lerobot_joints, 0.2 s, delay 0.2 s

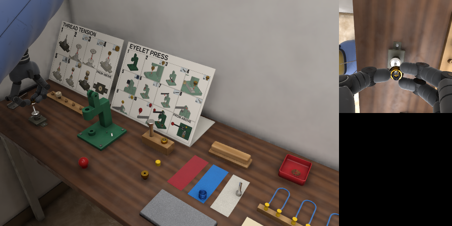R joints 116 -13 -114 101 -55 22 -158, 539 306 95, -5 -1 -100, 100 5 -5, 14, tips 0 -20 159, 15 17 160, -15 17 160. Torso joints 633. Base. Camera 103 -750 763, 63 51 -58, 63 -78 0
{"j1.pos": 116.0, "j2.pos": -13.0, "j3.pos": -113.8, "j4.pos": 101.1, "j5.pos": -55.4, "j6.pos": 21.7, "j7.pos": -157.9, "grip.pos": 9, "thumb_x.pos": 0.0, "thumb_y.pos": -19.9, "thumb_z.pos": 158.7, "index_x.pos": 15.2, "index_y.pos": 16.9, "index_z.pos": 160.3, "middle_x.pos": -15.2, "middle_y.pos": 16.6, "middle_z.pos": 160.1, "t1.pos": 633.1, "forward.pos": 0.0, "left.pos": 0.0, "turn_left.pos": 0.0}

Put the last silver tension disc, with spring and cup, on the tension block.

{"j1.pos": 115.5, "j2.pos": -12.9, "j3.pos": -114.1, "j4.pos": 101.4, "j5.pos": -54.8, "j6.pos": 21.1, "j7.pos": -158.4, "grip.pos": 7, "thumb_x.pos": 0.0, "thumb_y.pos": -17.9, "thumb_z.pos": 157.6, "index_x.pos": 15.2, "index_y.pos": 15.3, "index_z.pos": 159.3, "middle_x.pos": -15.2, "middle_y.pos": 15.3, "middle_z.pos": 159.6, "t1.pos": 633.1, "forward.pos": 0.0, "left.pos": 0.1, "turn_left.pos": 0.0}
